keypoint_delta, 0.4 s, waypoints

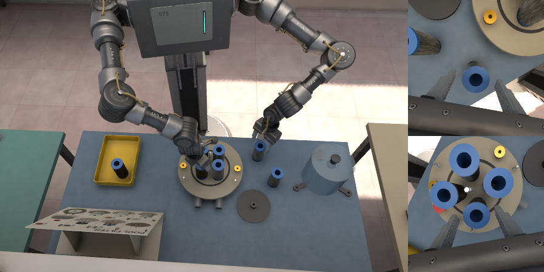R -37 1149 547, 15 98 14, 67 0 -74, 68. L 221 1196 652, -15 98 -14, -67 0 74, 74. Base. Camera 1319, -2 86 50, 100 2 0

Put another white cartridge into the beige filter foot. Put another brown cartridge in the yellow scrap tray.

R501531501500501499499501499 L499532499500499500500499500 B500500500
